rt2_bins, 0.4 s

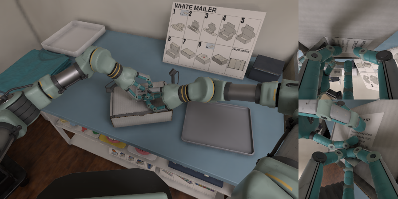R 516 -116 959, 33 81 -49, -17 -46 -87, 0, tips 0 -10 144, 7 0 143, -5 5 143. L 573 -107 958, 9 -61 -78, 82 49 -30, 29, tips 0 21 145, 19 -12 146, -20 -12 146. Base. Camera 41 -126 1511, 65 1 -76, -6 -100 -6

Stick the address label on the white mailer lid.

0 128 129 135 128 128 128 208 128 116 129 140 137 130 115 135 130 128 128 128 128 128 128 196 128 130 129 129 128 129 128 128 128 128 128 128
